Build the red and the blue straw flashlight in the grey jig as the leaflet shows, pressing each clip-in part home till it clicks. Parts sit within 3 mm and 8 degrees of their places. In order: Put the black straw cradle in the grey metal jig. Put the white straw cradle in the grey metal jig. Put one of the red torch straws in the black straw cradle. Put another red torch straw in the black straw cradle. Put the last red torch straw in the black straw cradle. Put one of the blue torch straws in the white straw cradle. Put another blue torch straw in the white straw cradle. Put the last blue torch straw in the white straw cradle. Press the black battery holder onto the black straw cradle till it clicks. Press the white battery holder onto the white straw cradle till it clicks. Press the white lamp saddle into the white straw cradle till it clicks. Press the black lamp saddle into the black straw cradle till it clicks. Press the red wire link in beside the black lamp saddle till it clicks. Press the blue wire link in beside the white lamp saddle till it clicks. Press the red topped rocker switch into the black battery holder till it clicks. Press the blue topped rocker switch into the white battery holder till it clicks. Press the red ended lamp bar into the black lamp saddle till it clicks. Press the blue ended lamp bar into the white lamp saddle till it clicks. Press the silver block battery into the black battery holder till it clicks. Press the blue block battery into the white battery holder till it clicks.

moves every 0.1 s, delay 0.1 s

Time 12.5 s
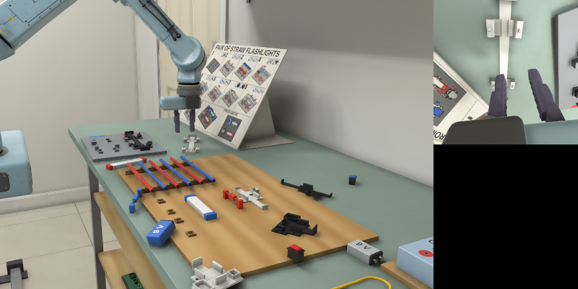C516 R483572542500600500402500481029e422468540

R505508501500512500500
R502507500500507500500
R500506499500504500500
R500504499
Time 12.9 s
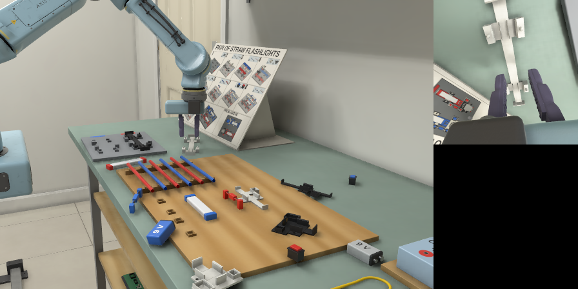C516 R485576542500600500400500497029e423472541

hold
hold
hold
R501504500500499500493
R501509500
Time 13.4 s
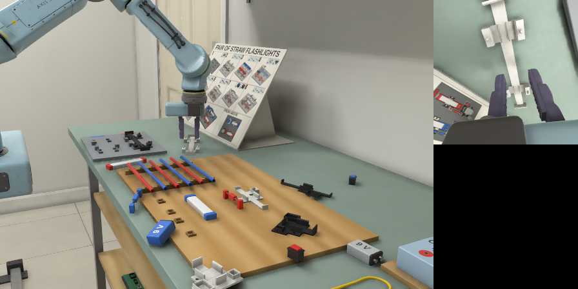C516 R485576542500600500400500498029e424472542

R501511500
R500511500
R499509500
R498507500
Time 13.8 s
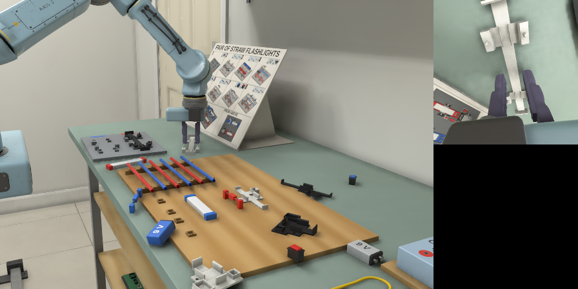C516 R486580542500600500400500497022e425474542

R498503500
R499501500
hold
R499500500500500500478
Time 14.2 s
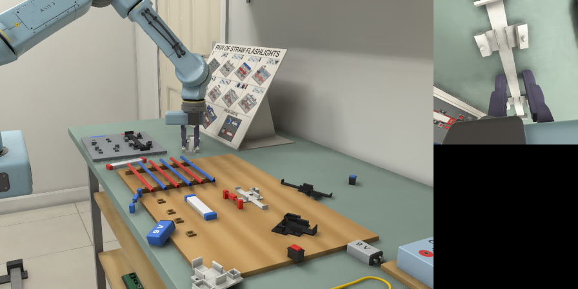C516 R485582542500600500400500497022e426475542

hold
R500500500
hold
hold
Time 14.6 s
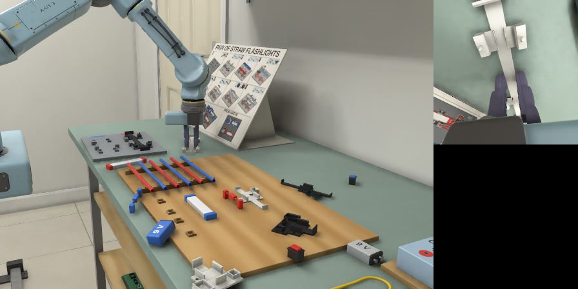C516 R485582542500600500400500497013e426475542

hold
R500493500
R499486500
R493480499500498500500
R484479498500496500500
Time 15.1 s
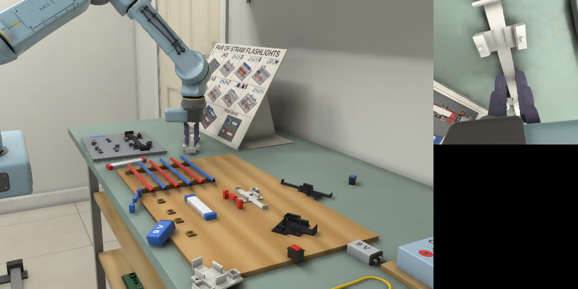C516 R485579542500600500400500497013e424473542

R466480496500494500500
R451485494500491500500
R442491493500489500500
R440495492500487500500
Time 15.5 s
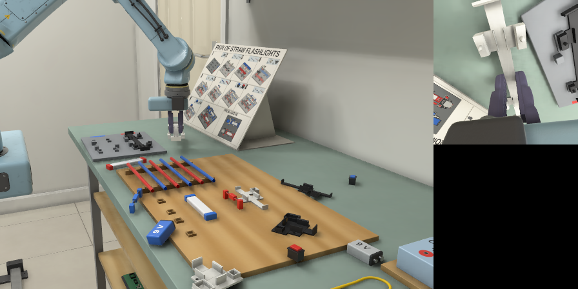C516 R468571540500600501401501485013e412458538

R439499491499486501500
R441501491499487501500
R446502492500489500500
R453502493500492500500
